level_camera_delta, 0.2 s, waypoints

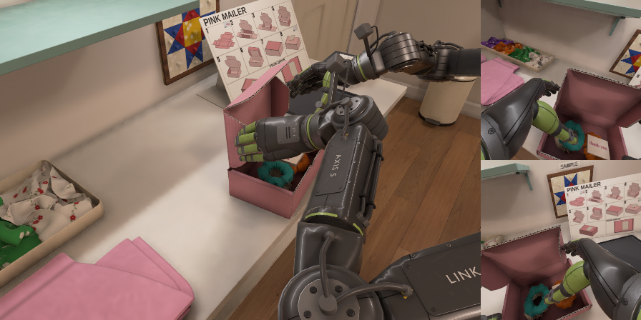R 144 411 712, -63 71 -31, -44 0 90, 96, tips 15 -12 123, 21 107 124, 4 106 126, -13 107 122, -28 104 102. L 61 413 570, -6 71 70, 100 0 8, 96, tips 15 12 123, 21 -105 124, 4 -106 126, -13 -106 122, -28 -104 102. Base. Camera 596, 0 64 77, 100 0 0

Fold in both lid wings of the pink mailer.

R500500499500500500500t500500501i501498501m500500500r500499500l500499500 L501500501500500500500t500500500i501505501m500500500r500500500l500500500 B500500500
